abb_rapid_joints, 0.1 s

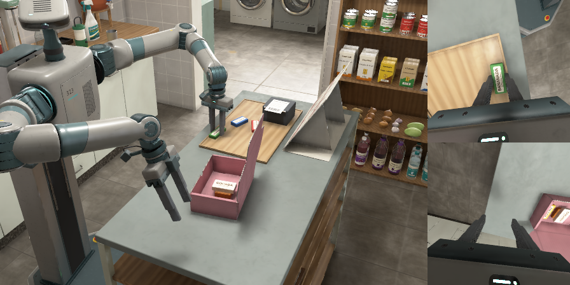R joints 121 54 -119 114 -93 68 -122, 629 -313 181, 35 0 -94, -2 100 0, 75. L joints 91 65 -102 117 -94 80 -52, 511 374 25, 0 0 -100, -97 25 0, 34. Torso joints 714. Base. Camera 1033 -1204 992, -28 81 -52, 95 31 -1
T_ROB_R: MoveAbsJ [120.8,53.5,-119.2,114.2,-92.9,68.2,-121.7], vmax, fine, tool0;
T_ROB_R: g_MoveTo 75.0;
T_ROB_L: MoveAbsJ [91.4,65.3,-102.3,116.8,-94.4,79.8,-52.4], vmax, fine, tool0;
T_ROB_L: g_MoveTo 34.4;
Set_torso [713.8];
Set_base [0.0,0.0,0.0];

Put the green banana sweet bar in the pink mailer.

T_ROB_L: MoveAbsJ [91.5,65.2,-102.3,116.7,-94.2,79.9,-52.5], vmax, fine, tool0;
T_ROB_L: g_MoveTo 24.1;
